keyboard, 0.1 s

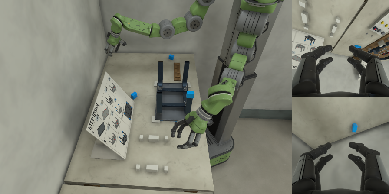R -270 801 1253, -32 94 15, -46 -1 -89, 44, tips 18 -30 146, 18 30 147, -18 30 147, -18 -30 146. L 113 752 484, -54 82 -21, 34 -2 -94, 42, tips 18 29 146, 18 -29 147, -18 -29 146, -18 28 146. Base. Camera 1874, -3 71 70, 100 4 0

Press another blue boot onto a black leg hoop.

R> a1 s4 L> a1 f2 s4 x1 B 1 1 0.0
